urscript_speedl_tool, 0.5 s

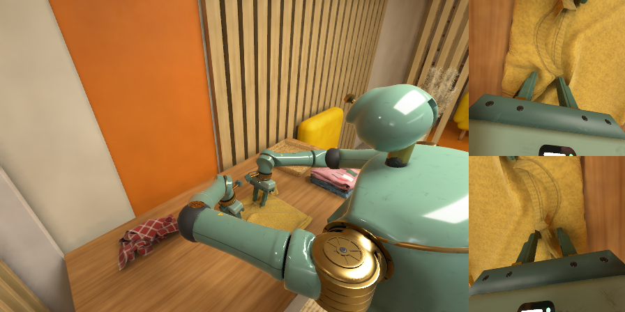R 70 694 774, -19 97 -16, -66 0 75, 40. L -39 695 678, 18 97 16, 66 0 -75, 40. Base. Camera 1477, -3 50 87, 100 6 0

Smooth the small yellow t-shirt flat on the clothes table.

speedl(in_tool([-0.001, -0.001, 0.000, 0.01, 0.00, 0.00]), a=5) # right
rq_move(168) # right
speedl(in_tool([0.000, 0.000, 0.000, 0.00, 0.00, 0.00]), a=5) # left
rq_move(163) # left
set_base([0.000, 0.000, 0.000])
